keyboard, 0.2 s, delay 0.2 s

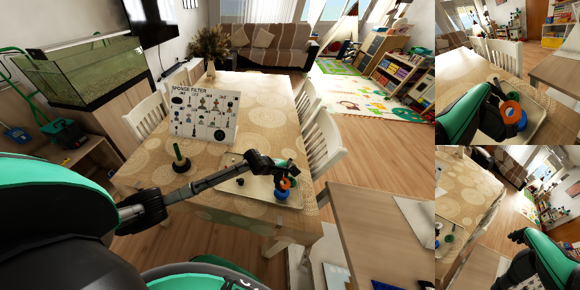R 487 138 165, 0 100 0, 39 0 92, 96, tips 15 -12 123, 21 106 124, 4 106 125, -13 107 122, -28 104 102. L 246 514 301, 34 91 -23, -61 3 -79, 32, tips 15 -15 124, 15 -79 125, 6 -45 63, -10 -41 57, -21 -40 52. Base. Head 23 42. Camera 613, -2 71 71, 100 2 0

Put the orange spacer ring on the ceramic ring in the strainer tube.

L> a43 r12 w15 q3 x16
